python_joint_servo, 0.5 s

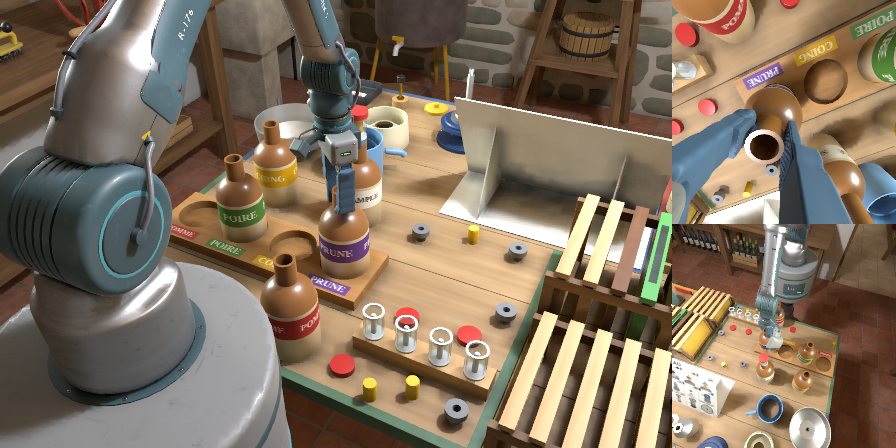R joints 22 45 109 0 26 44, 513 -195 176, 0 0 -100, 91 41 0, 34. Torso joints 319. Base. Camera -410 -293 829, 79 9 -61, 8 -100 -4
arm.servo_j([0.385, 0.780, 1.902, -0.001, 0.452, 0.770])
arm.gripper.move(0.034)
torso.move(0.319)
base.move(0.000, 0.000, 0.000)

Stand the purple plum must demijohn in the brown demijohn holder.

arm.servo_j([0.384, 0.788, 1.896, -0.001, 0.452, 0.771])
arm.gripper.move(0.051)
